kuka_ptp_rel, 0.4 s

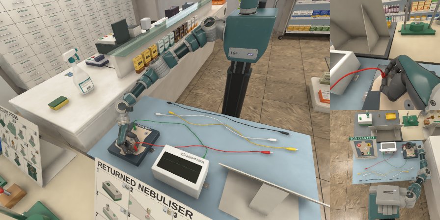R joints 54 42 -53 42 114 -48 -13, 694 -295 43, 0 67 -75, 100 -4 -3, 1, tips 17 35 106, 19 56 108, 7 45 63, -10 43 56, -22 42 50. Torso joints 709. Base. Camera 965 116 669, -61 -45 -66, -51 85 -12

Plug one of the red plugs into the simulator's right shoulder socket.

PTP_REL {A1 -0.03, A2 -0.51, A3 0.23, A4 -0.97, A5 0.13, A6 -0.15, A7 -0.74}
GRIP(0.0)
